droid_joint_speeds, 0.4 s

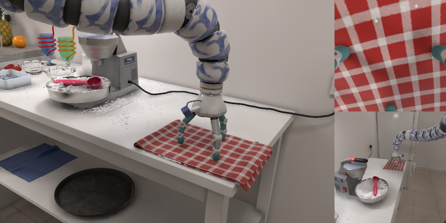R joints -3 5 30 15 57 -30 -69, 570 -565 17, 0 0 -100, 68 73 0, 125, tips 0 -70 146, 62 36 147, -61 35 146. Torso joints 833. Camera -137 -893 406, 78 51 -36, 56 -83 3

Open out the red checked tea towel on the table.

[0.00, 0.00, 0.00, 0.00, 0.00, 0.00, -0.01, 0.12, 0.000, 0.000, 0.000, 0.000, 0.000, 0.000, 0.000, -0.002, 0.003, 0.000]
